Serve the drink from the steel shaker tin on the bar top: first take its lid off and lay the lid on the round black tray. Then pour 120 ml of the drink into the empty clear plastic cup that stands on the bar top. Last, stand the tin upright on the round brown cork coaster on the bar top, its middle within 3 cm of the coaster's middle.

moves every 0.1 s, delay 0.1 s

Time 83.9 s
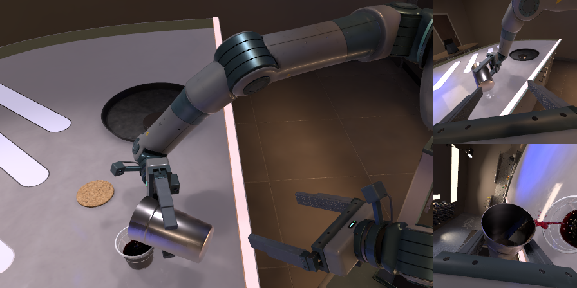C538 R472659376526509404486599505085e511590430 L522642377434542562569500573128e647600308

hold
R503499500501500503500
R504502500504500508500
R505505499506500513500
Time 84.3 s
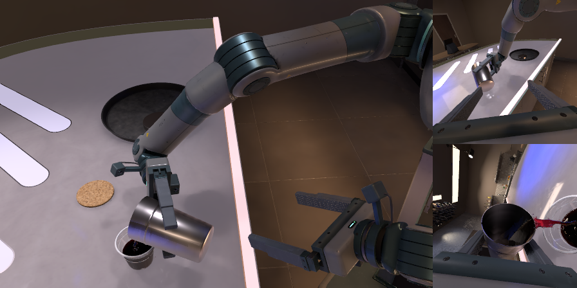C538 R472659376526508404487599505085e511590430 L522642377434542562569500573128e647600308

R505507499507500516500
R506507498507500518500
R506507499507500518500
R506506499507500517500
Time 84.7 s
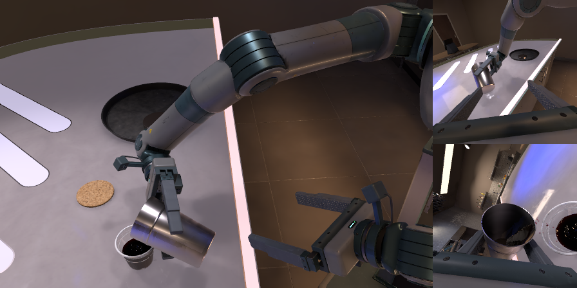C538 R473661376524519405470595512085e514587425 L522642377434542562569500573128e647600308

R505505499506500515500
R504503499505500511500
R503502499503500507500
R503500500502500504500
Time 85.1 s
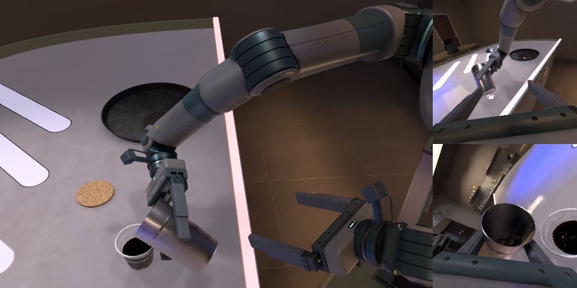C538 R474664376519530406454587518085e519583419 L522642377434542562569500573128e647600308

hold
hold
hold
hold
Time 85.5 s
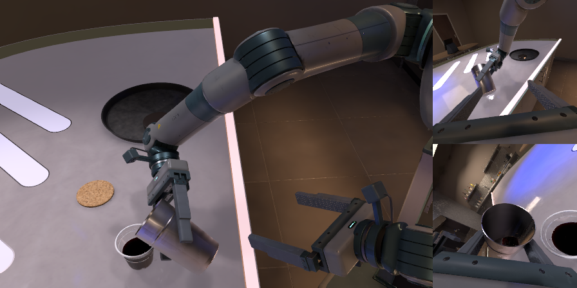C538 R474664375518532407451585520085e520583418 L522642377434542562569500573128e647600308

hold
hold
hold
hold
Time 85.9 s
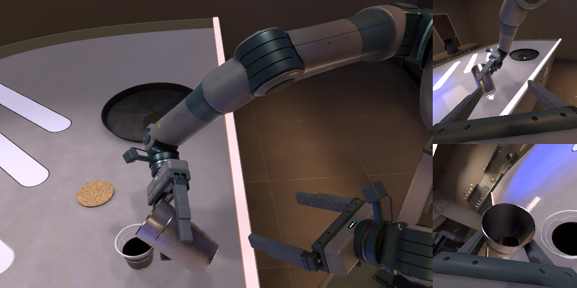C538 R474664375518532407451585520085e520583418 L522642377434542562569500573128e647600308

hold
hold
hold
hold
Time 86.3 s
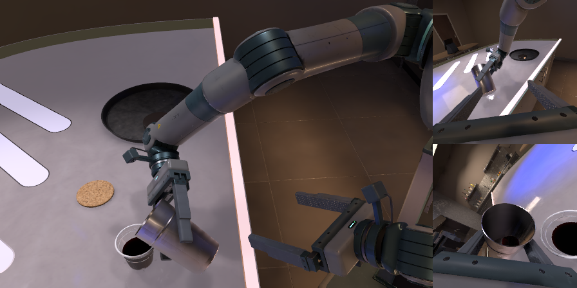C538 R474664375518532407451585520085e520583418 L522642377434542562569500573128e647600308

hold
hold
hold
hold
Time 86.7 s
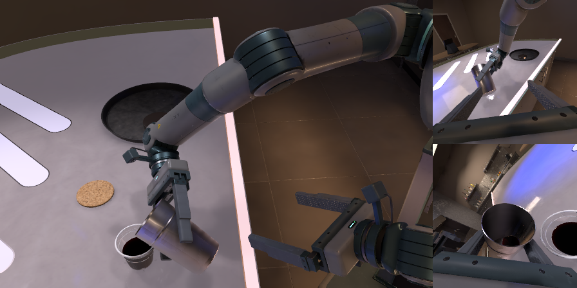C538 R474664375518532407451585520085e520583418 L522642377434542562569500573128e647600308

hold
hold
hold
hold
